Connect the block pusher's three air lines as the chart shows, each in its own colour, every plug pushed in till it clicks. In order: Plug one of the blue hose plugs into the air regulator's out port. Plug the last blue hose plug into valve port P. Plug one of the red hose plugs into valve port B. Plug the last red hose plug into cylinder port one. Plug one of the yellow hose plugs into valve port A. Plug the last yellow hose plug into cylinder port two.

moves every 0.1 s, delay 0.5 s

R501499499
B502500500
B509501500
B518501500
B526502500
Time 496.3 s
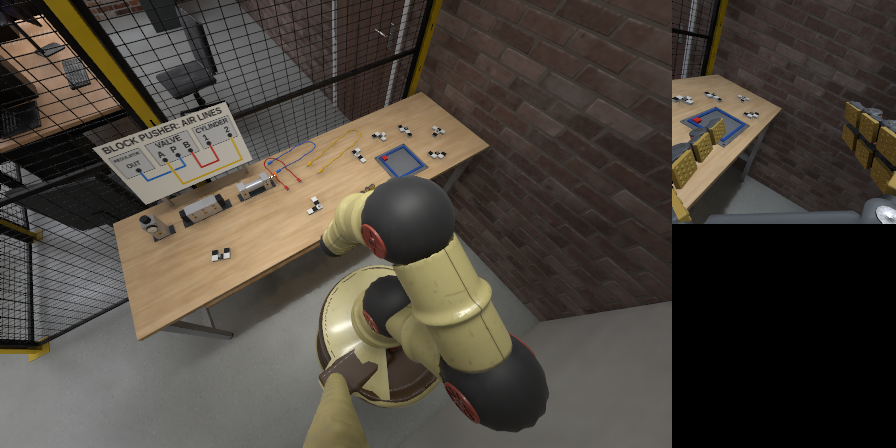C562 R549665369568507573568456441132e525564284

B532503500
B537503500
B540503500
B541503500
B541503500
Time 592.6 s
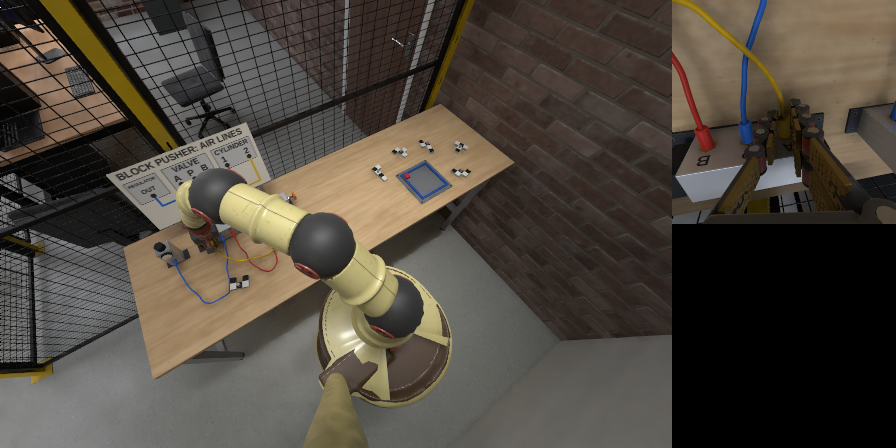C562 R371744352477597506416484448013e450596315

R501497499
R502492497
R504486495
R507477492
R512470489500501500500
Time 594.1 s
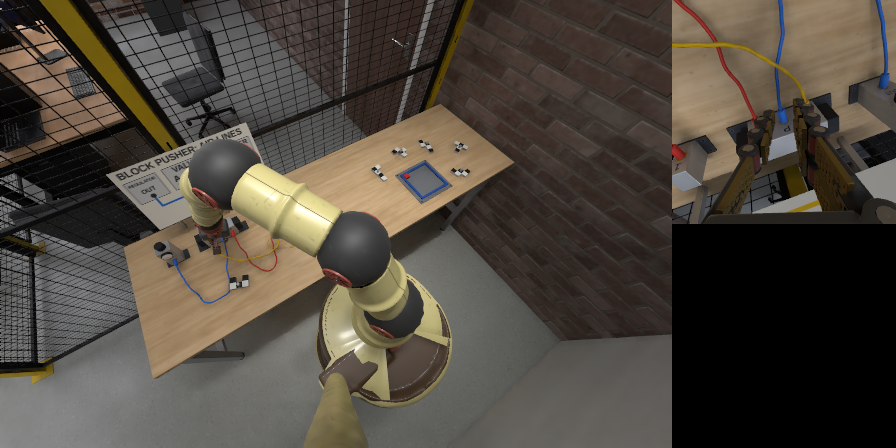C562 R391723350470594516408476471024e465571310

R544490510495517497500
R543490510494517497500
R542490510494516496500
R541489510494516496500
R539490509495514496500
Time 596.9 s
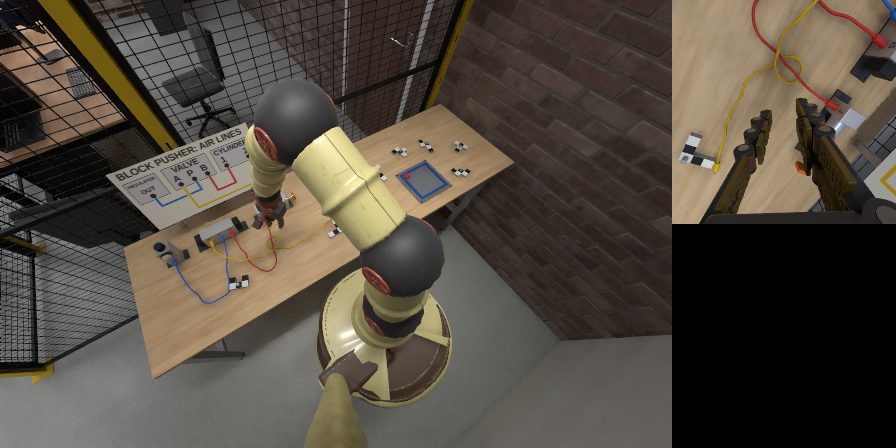C562 R446713364488598513410484540030e493555316

R545522519500512498500
R545521519501513497500
R546522518501513496500
R541519517501511495500
R535516514500509494500
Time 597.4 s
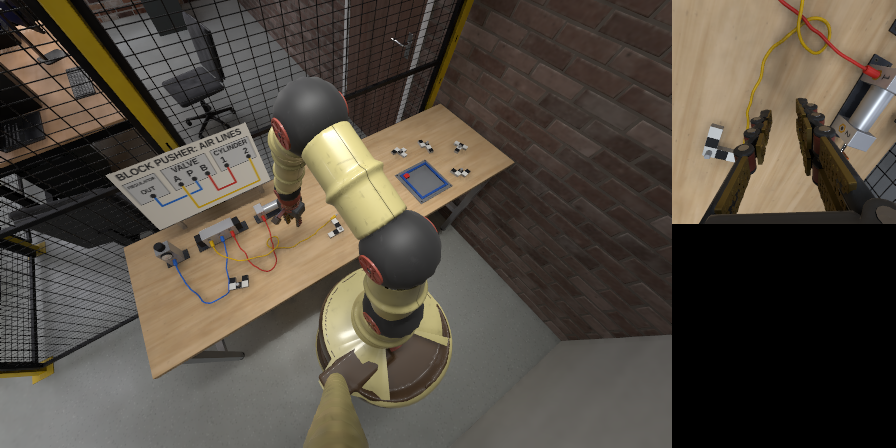C562 R465723372493599512418488556029e497561327

R525510510500506496500
R515505506
R507502502501500498500
R504500501
hold
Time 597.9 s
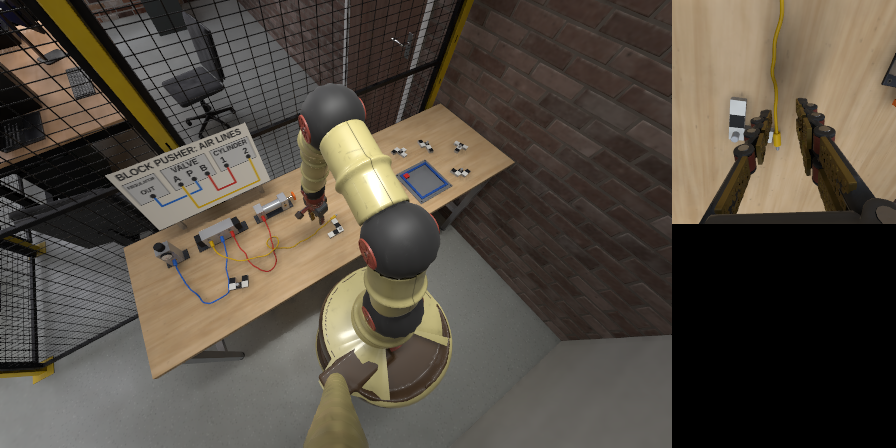C562 R487735381502599512431492572030e505571336

hold
hold
hold
hold
R500498499
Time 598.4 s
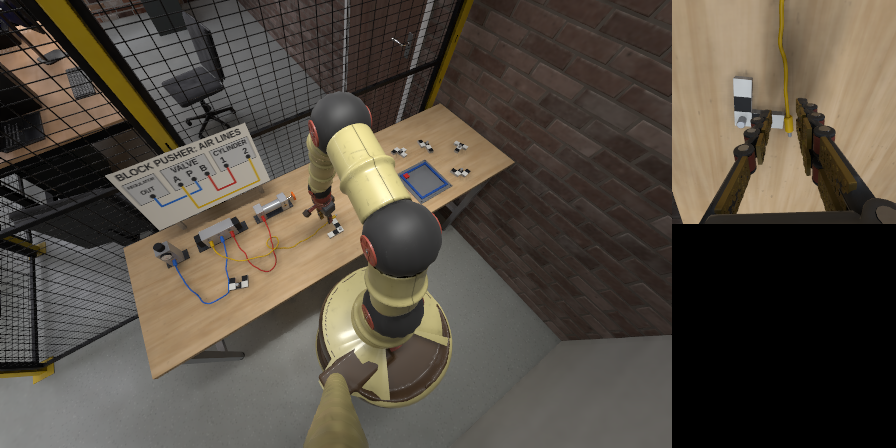C562 R494738384506599512433495575030e506573337

hold
R500499499
R500499499
hold
R500499499
R498505499499500501500
R496512499498500501500
R494522500495500501500
R493528500494500501500
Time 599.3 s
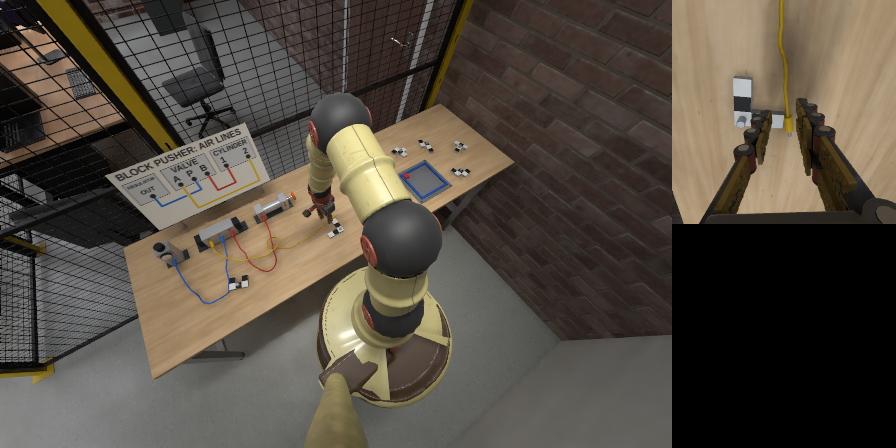C562 R493738384506599512433495575029e506574337

R496525500
R499515499499500500470
R501506499
R502502498
hold
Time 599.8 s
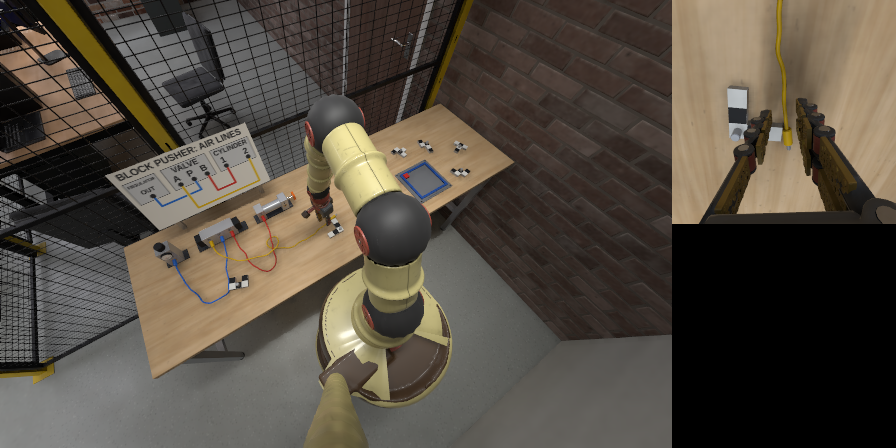C562 R490748384505600506434499575030e503581345

R501501499
hold
hold
hold
hold
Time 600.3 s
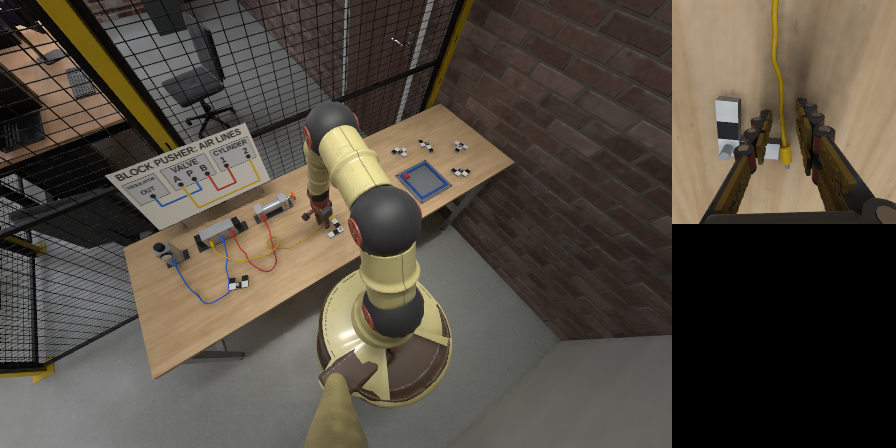C562 R490752384504600505434499575024e502585347

hold
hold
R497495502
R492491506500499500500
R484488513500494500500
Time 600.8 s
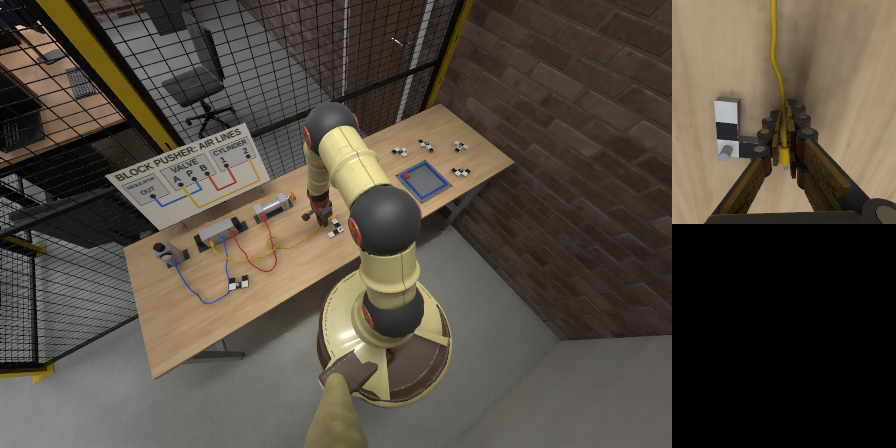C562 R490753384505600505434500575005e502585347

R479489516500489500500
R477496518500486500500
R478503517500487500500
R483506513501490501500
R490505508501494501500
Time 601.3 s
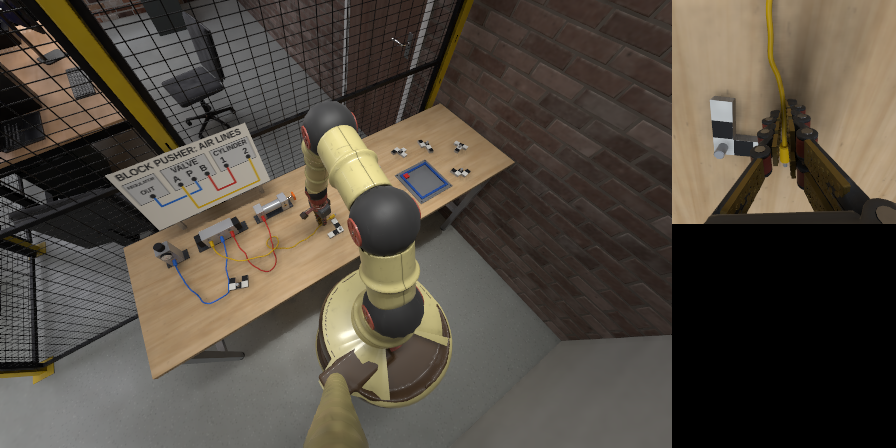C562 R486750387505600505431500572005e500584347

R496502504
R499500501500499500525
hold
hold
hold
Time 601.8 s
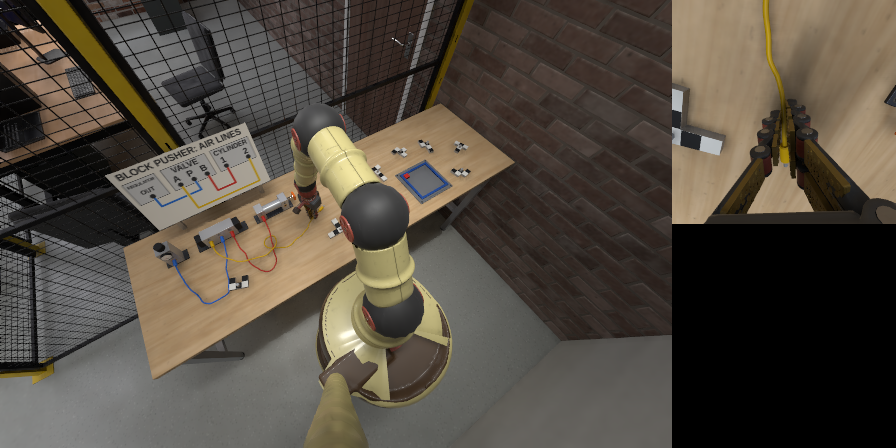C562 R477752395504600506418500557005e496588349

hold
hold
hold
hold
hold
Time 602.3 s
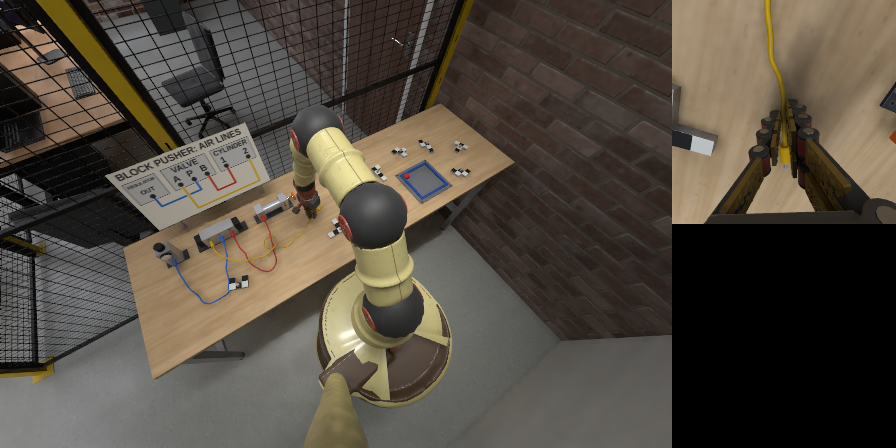C562 R476752395504600506417500556011e495589350

hold
R500497499
R500493499
R501487500501500500500
R505478504502502500500
R509472508503504500500
R514473513505504501500
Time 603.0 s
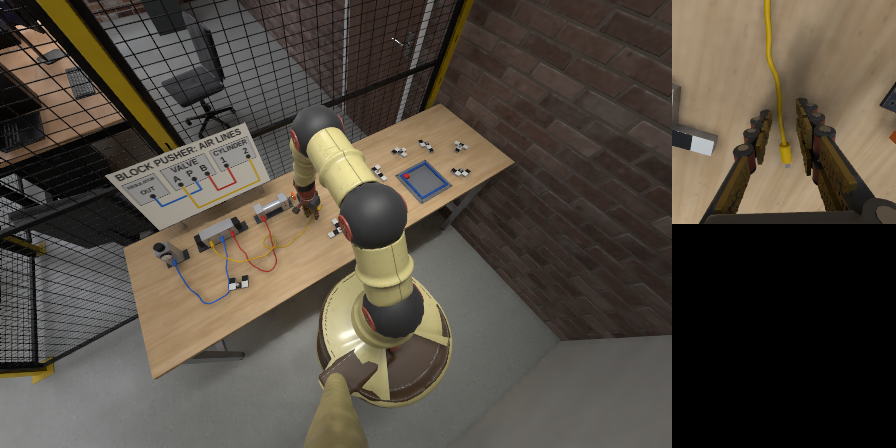C562 R476752395504600506417500556030e495589350

R516480515505505501500
R513488513504504500500
R509494509
R505497505501501499500
R502497502
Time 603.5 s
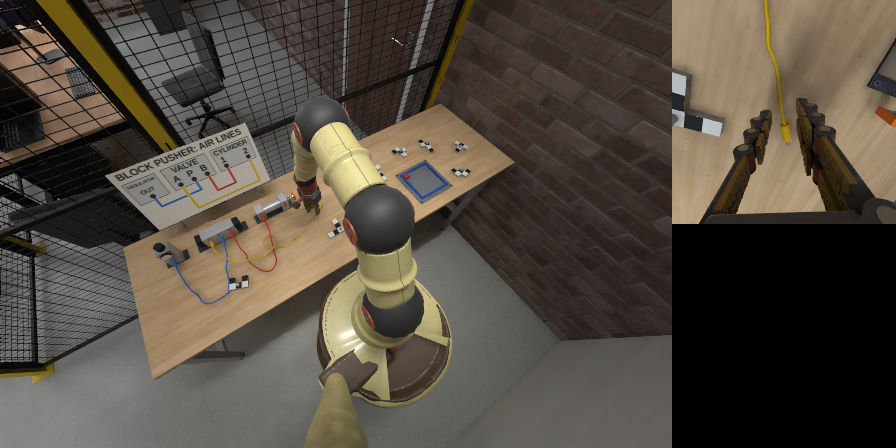C562 R479741399503599511420496560030e499580346

hold
hold
hold
R501499499
R501500499
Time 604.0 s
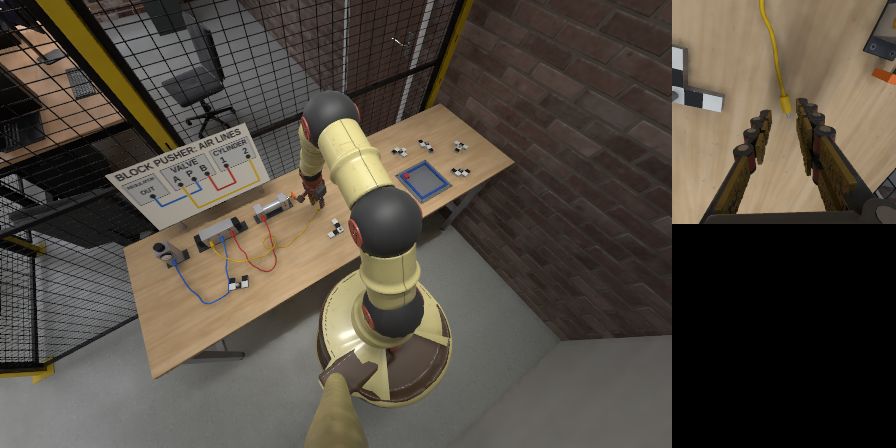C562 R483738404504599514422494563030e502579346

R498504497500497499500
R496511496500494498500
R495521496500490496500
R495527497500488495500
R498524498500492497500
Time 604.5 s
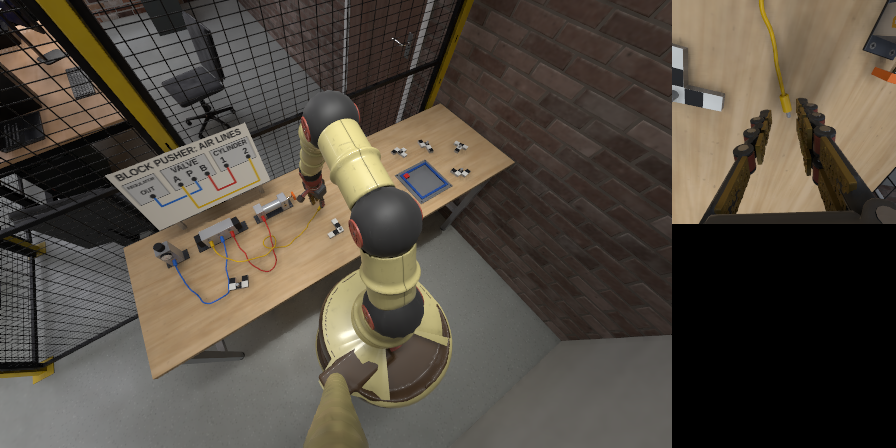C562 R483738404504599514422494563030e502579346

R501516500501497499476
R502508500
R502503499
R502502499500500500500
R501502500
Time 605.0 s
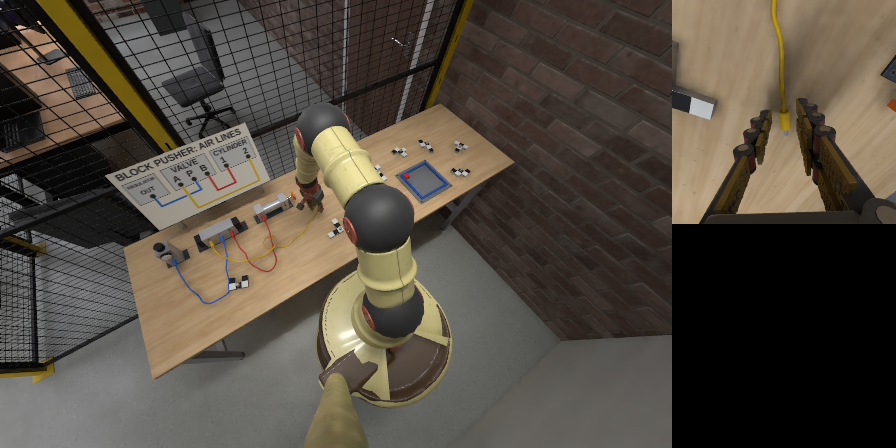C562 R481750403508599514413500550030e497588348

hold
hold
hold
hold
hold
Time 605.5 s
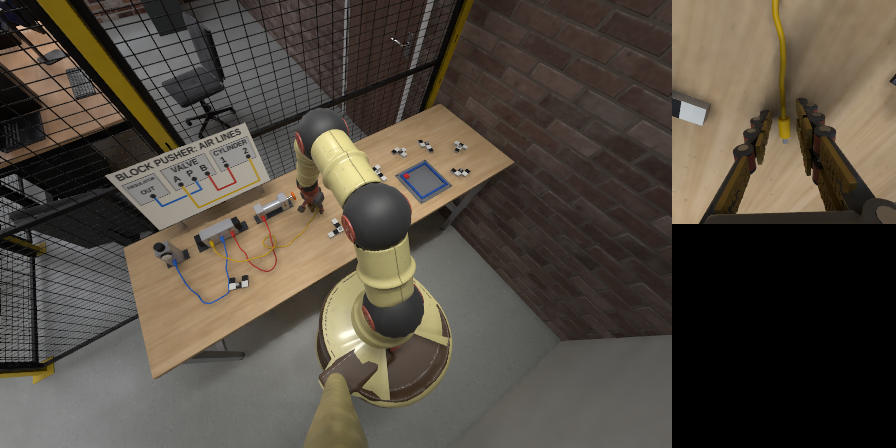C562 R481752403507599515413499549030e497590350

hold
hold
R503495497
R503487497
R501475500
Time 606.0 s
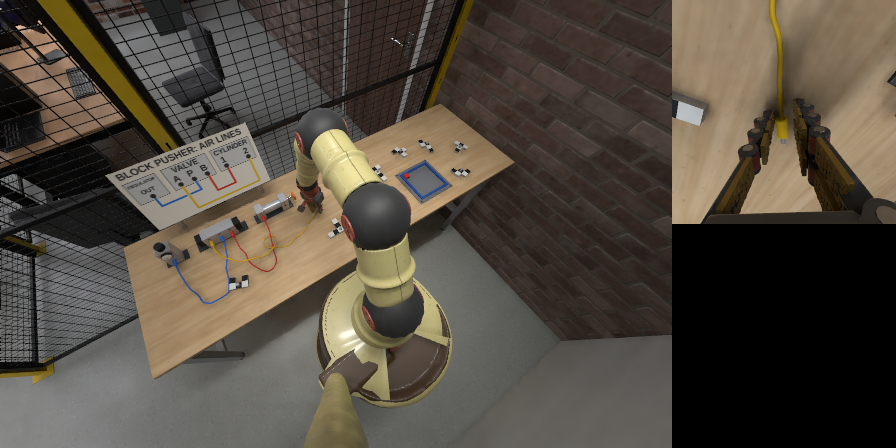C562 R481752404507599515413499549015e497590350

R501469499
R501474499
R501483499
R500491500
R500494501
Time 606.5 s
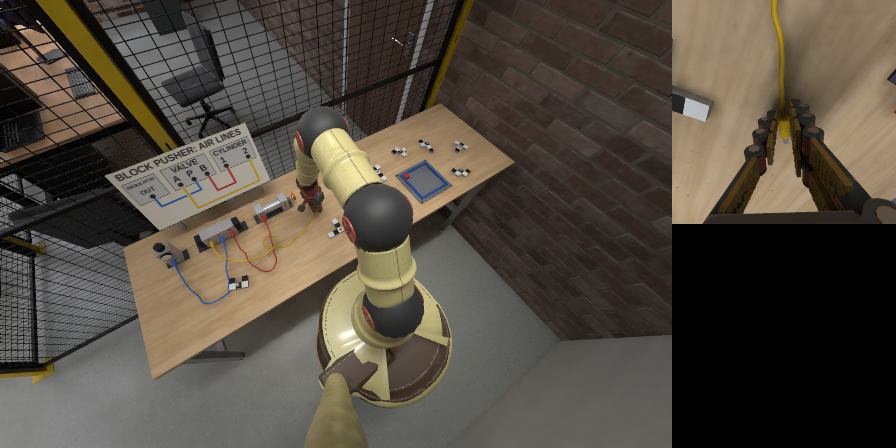C562 R482747403508598515413499549013e498586347

hold
hold
R501498498
hold
hold
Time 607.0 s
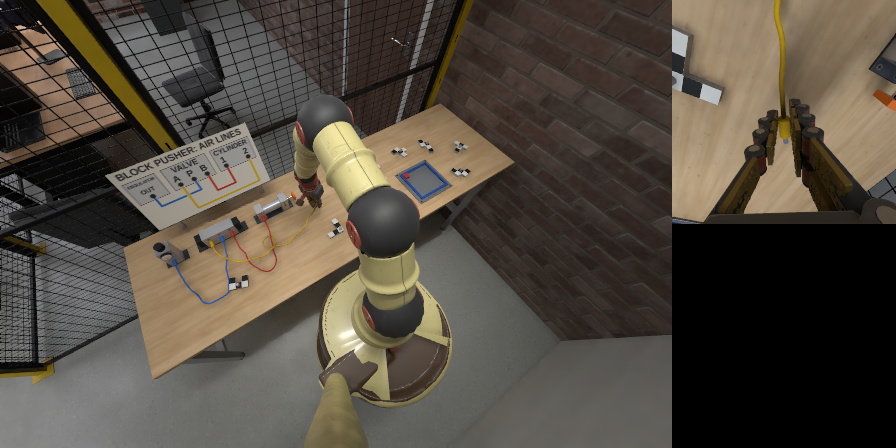C562 R481739403508599515413500549013e499580345

hold
R495496497500498501500
R490494495500496501500
R486493493499491502500
R485494490499486503500
R485496488499483504500
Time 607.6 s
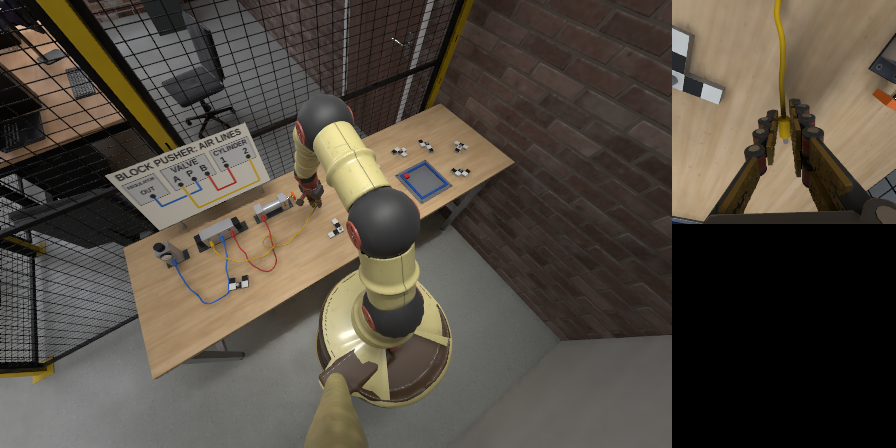C562 R482739403508599515413500549013e499580345

R485498487499481503500
R485499486500481501500
R485499485500481500500
R486499483500481500500
R487499483500481500500
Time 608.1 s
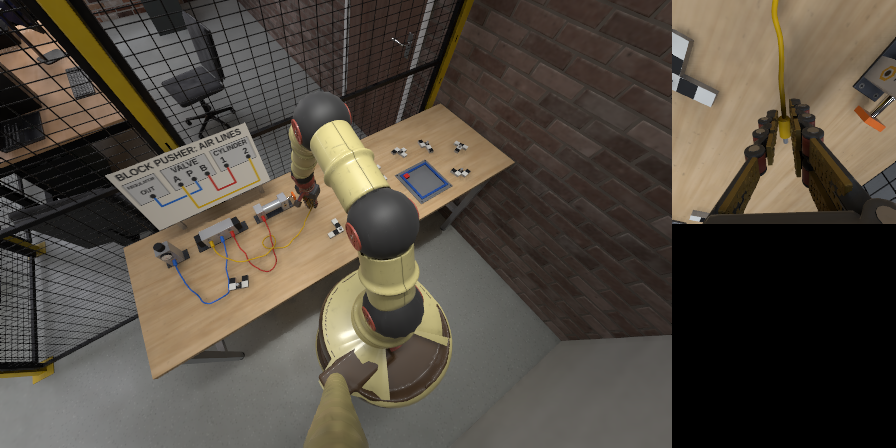C562 R475737400503599515406497534013e497576343

R488499482500481500500
R489500482501481499500
R490501482501481499500
R491503483501481499500
R490506491501481500500
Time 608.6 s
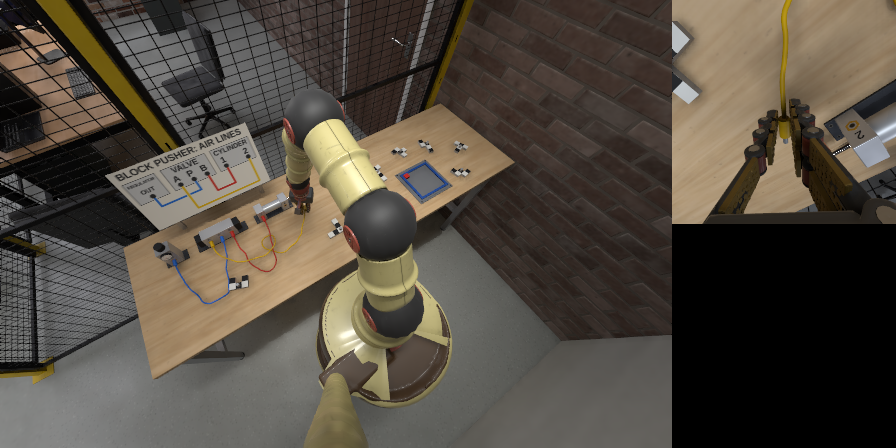C562 R467737392496599514400496499013e494574341

R488508501502482500500
R485508513501487500500
R484508521501492501500
R487506520501496501500
R493503513
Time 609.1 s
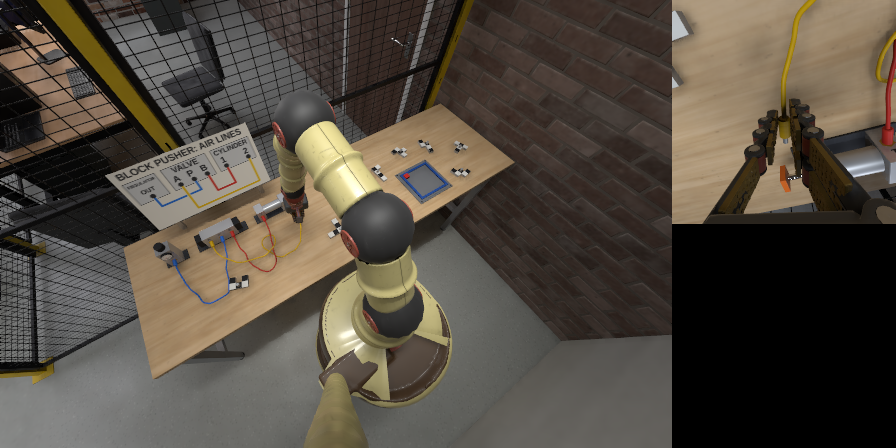C562 R461739383493599514407498463013e489574339

R497500507
hold
R501498501
hold
hold
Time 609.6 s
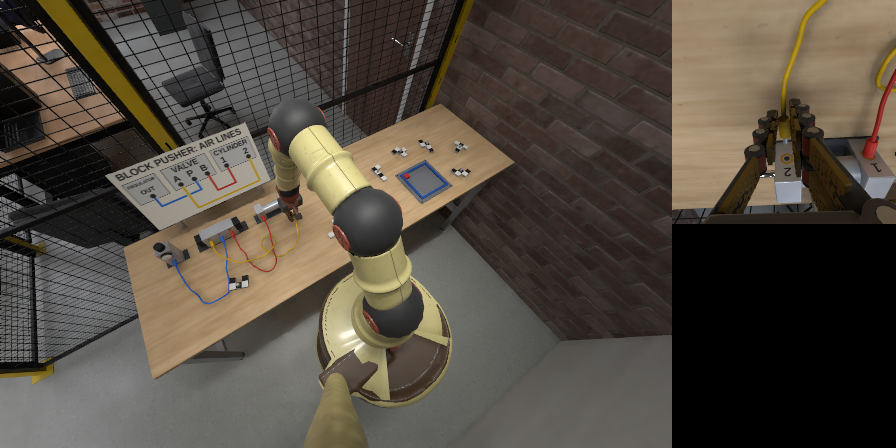C562 R453744390490599514415499447013e486581343

hold
R497496504
R494494509499499500500
R494495508
R497498505500500500500
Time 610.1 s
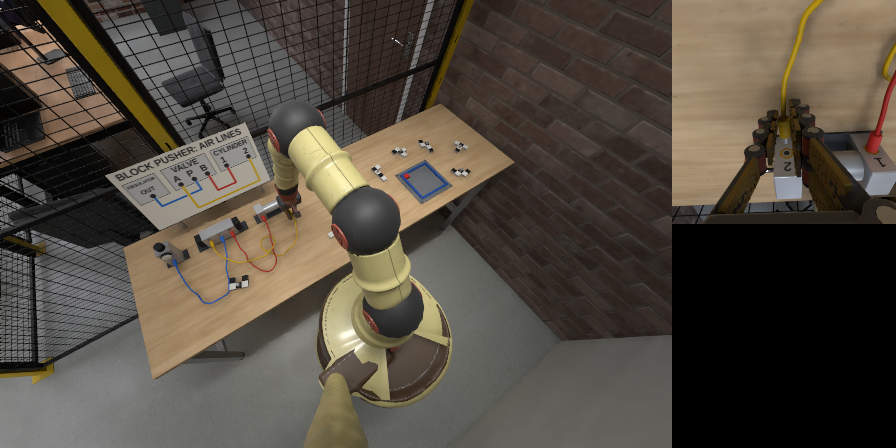C562 R452744392490598515415499447013e486581343

R499500503
R499500503
R499499503
R499498503
R499497503
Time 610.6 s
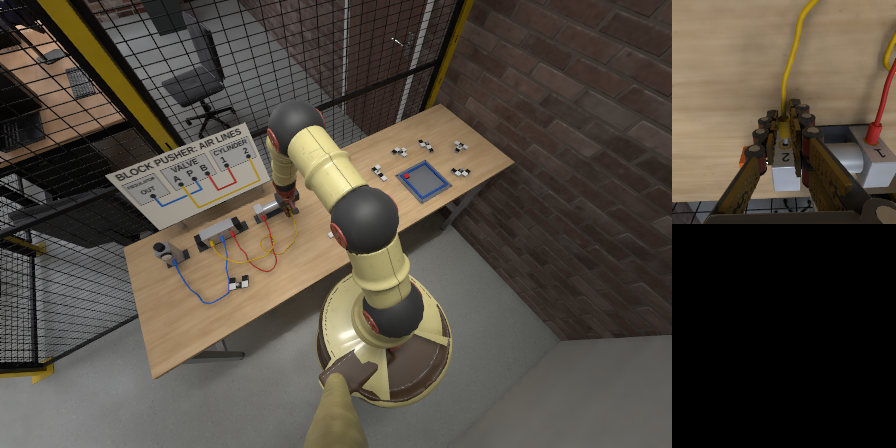C562 R450743395490599513415499447013e485582344

hold
hold
hold
R498497504
R496497507
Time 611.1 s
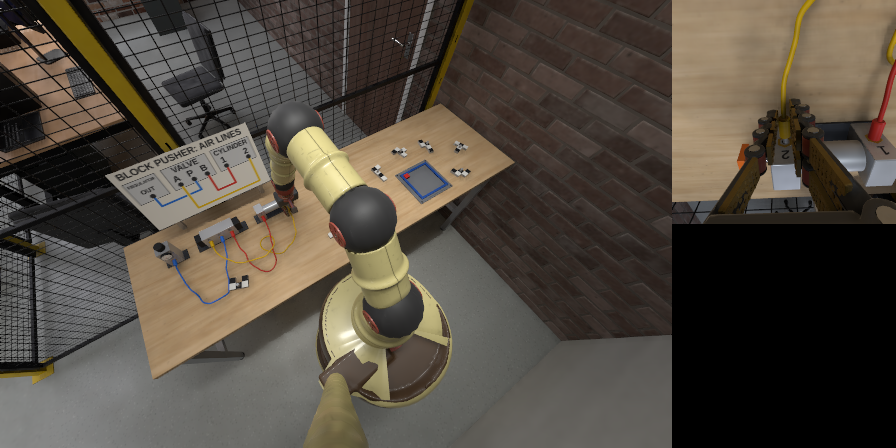C562 R449743397490599513415499447013e485583345

R495496510
R495497510
R495497510
hold
R499498502
R501498499
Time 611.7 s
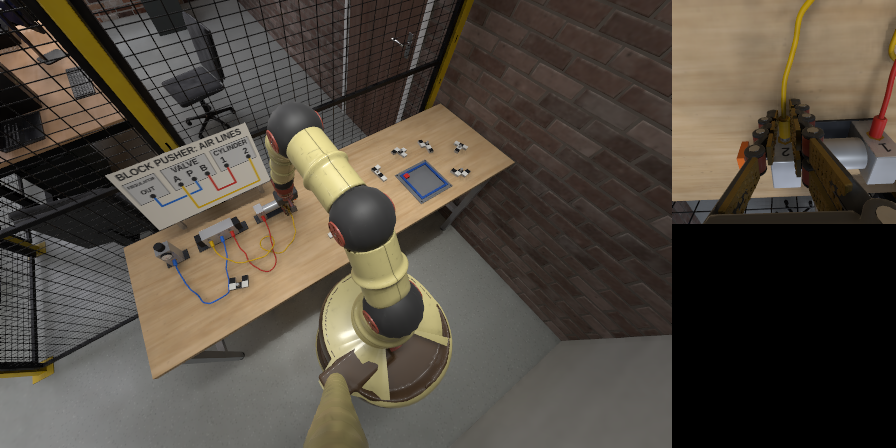C562 R448743398491599513415499447013e484584346

R502498498
R503498497
hold
R503497497
hold
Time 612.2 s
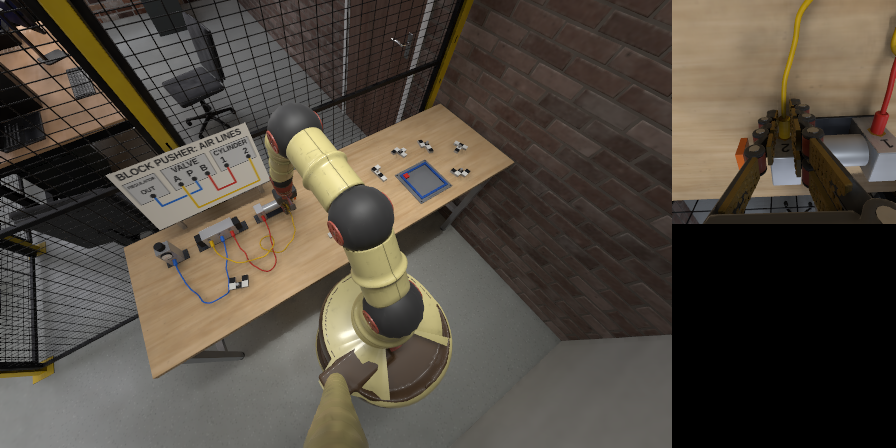C562 R447743400491599513415499447013e484585346

hold
R502498498500500500514
R501498500500500500509
hold
hold
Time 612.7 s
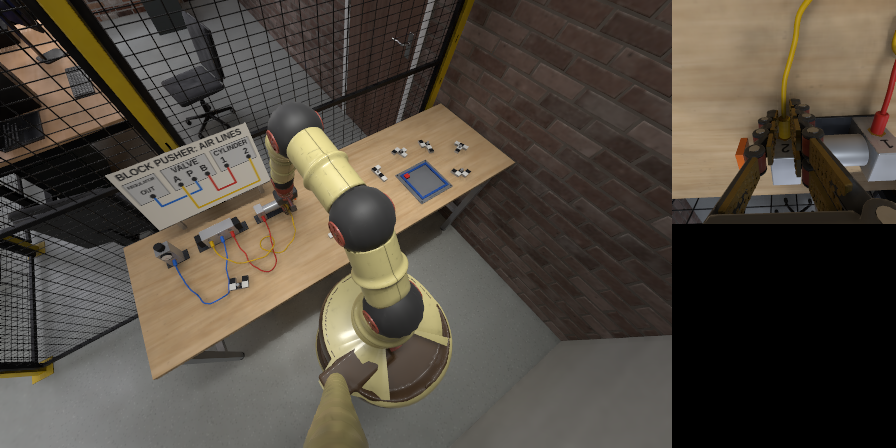C562 R448744398490598514415499447013e485584345

hold
R500497500
R502493498
R504486496
R507478492
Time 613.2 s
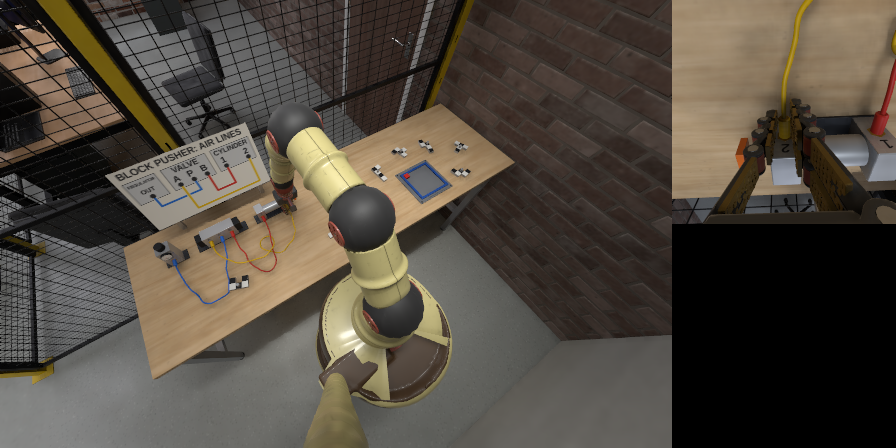C562 R448743399490599514415499447021e485584345

R510471489500500500517
R518466486
R526464484500500499500
R534467483501500499500
R539472483
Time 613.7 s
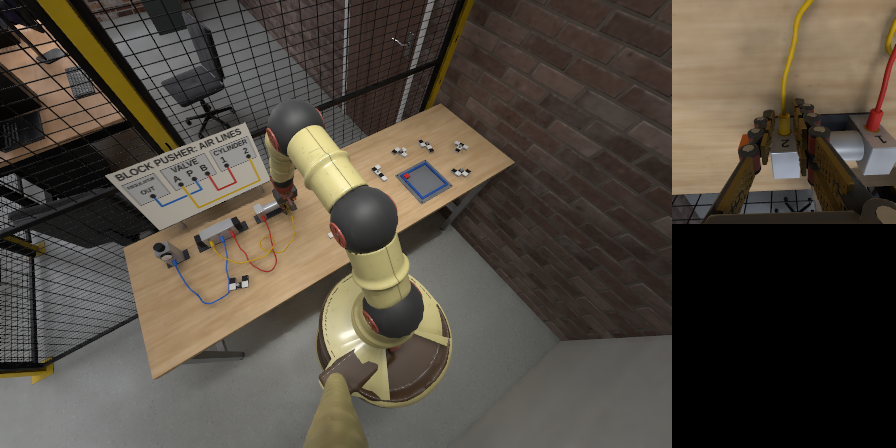C562 R449738397490598514415499447022e486579343

R542476483501500499500
R542477484501500499500
R538479486501500499500
R531483488
R521488492
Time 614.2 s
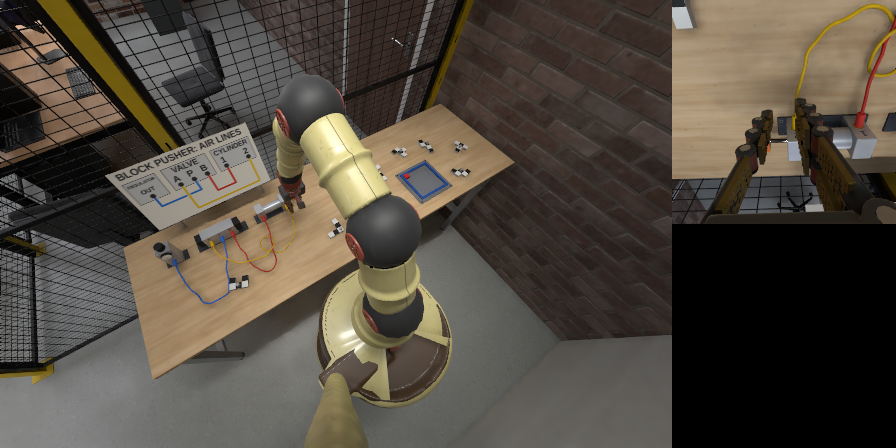C562 R463721389490598516415500447034e497562333

R513493495500501499500
R507496497
hold
R502497499
R502498499
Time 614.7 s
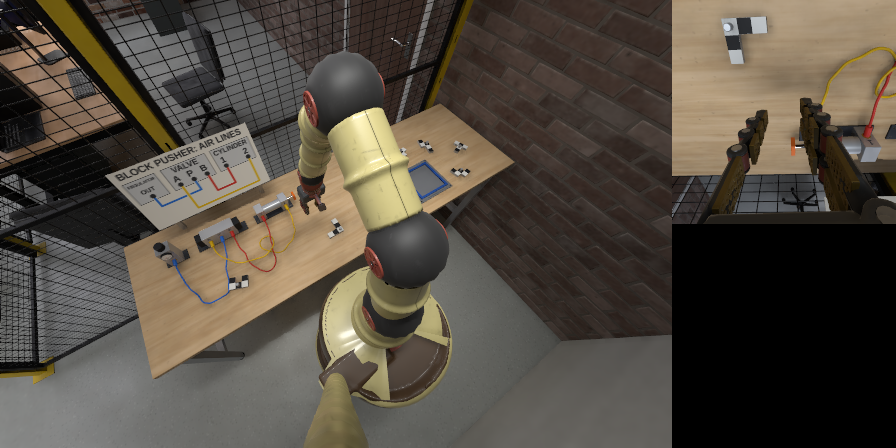C562 R480712383490598518415502447039e508552325

hold
hold
hold
hold
hold
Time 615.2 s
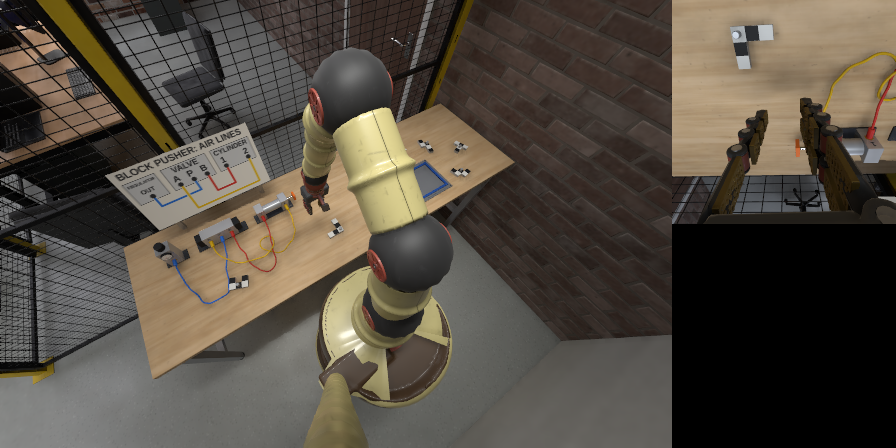C562 R482711382491598518415502447039e509551324

hold
hold
hold
hold
hold
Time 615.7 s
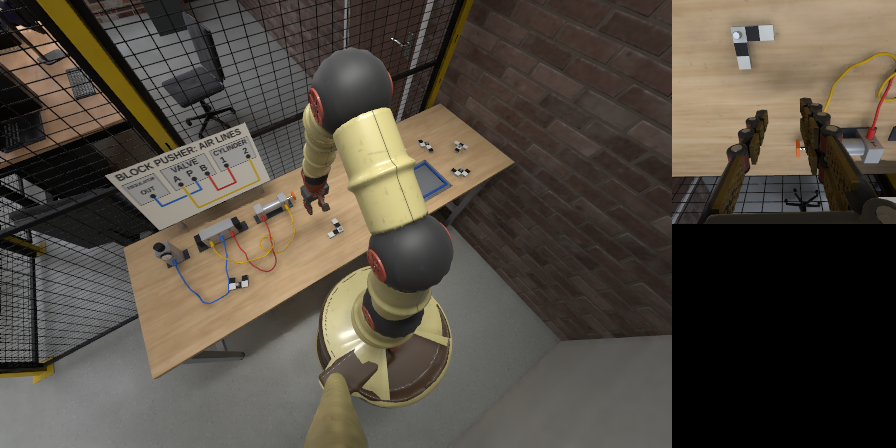C562 R482711382491598518415502447039e509551324

hold
hold
hold
hold
hold
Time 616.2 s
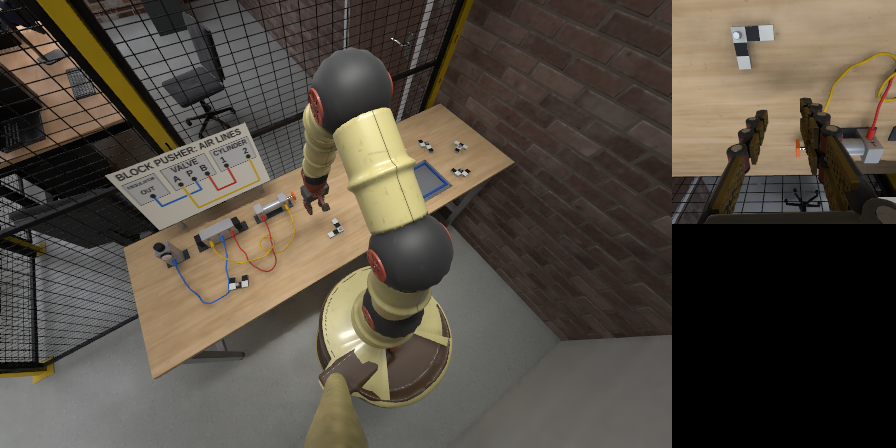C562 R482711382491598518415502447039e509551324

done
